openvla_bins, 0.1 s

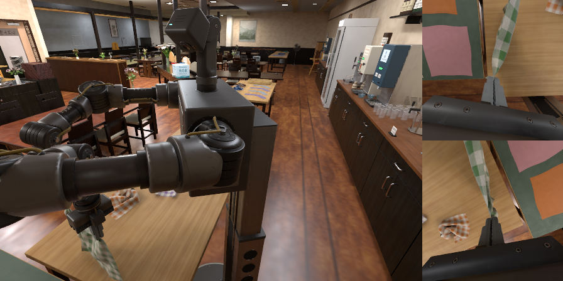R -545 238 788, 1 90 44, -57 37 -73, 2. L -359 300 670, -3 89 46, 58 -36 73, 2. Base. Camera 841, 0 -89 -45

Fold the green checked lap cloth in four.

130 125 123 128 129 129 4 130 126 121 128 130 128 0 128 128 128
